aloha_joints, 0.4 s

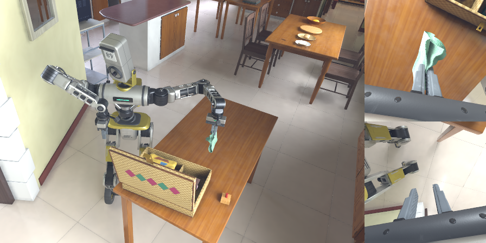R joints 140 24 -123 137 -61 55 0, 255 -87 200, 0 0 -100, 100 0 0, 32. L joints 83 119 -72 108 -82 99 -24, 206 557 227, 4 -1 -100, -25 -97 0, 4. Torso joints 386. Base. Camera 1526 287 1287, -80 4 -60, 0 100 8
[1.457, 2.080, -1.256, 1.890, -1.434, 1.720, -0.420, 0.04, 2.437, 0.426, -2.144, 2.398, -1.056, 0.965, 0.008, 0.29, 0.386, 0.000, 0.000, 0.000]

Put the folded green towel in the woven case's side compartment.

[1.495, 1.996, -1.251, 1.882, -1.434, 1.736, -0.647, 0.05, 2.437, 0.426, -2.144, 2.399, -1.057, 0.964, 0.008, 0.29, 0.386, 0.000, 0.000, 0.000]
